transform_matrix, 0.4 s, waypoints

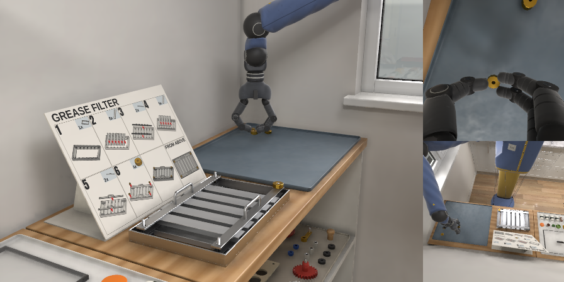R 832 -450 57, 0 -1 -100, -85 -52 0, 15, tips 0 -21 159, 15 16 160, -15 17 161. Base. Camera 56 973 488, 54 -80 -28, -83 -56 -1
matrix: 0.521 -0.853 0.002 0.832 -0.853 -0.521 -0.005 -0.450 0.005 0.001 -1.000 0.057; gripper: 0.015; thumb: 0.000 -0.021 0.159; index: 0.015 0.016 0.160; middle: -0.015 0.017 0.161
base: 0.000 0.000 0.000

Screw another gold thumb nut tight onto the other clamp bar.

matrix: 0.828 -0.561 -0.003 0.812 -0.561 -0.828 -0.003 -0.382 -0.001 0.004 -1.000 0.059; gripper: 0.001; thumb: 0.000 -0.015 0.156; index: 0.015 0.012 0.158; middle: -0.015 0.010 0.157
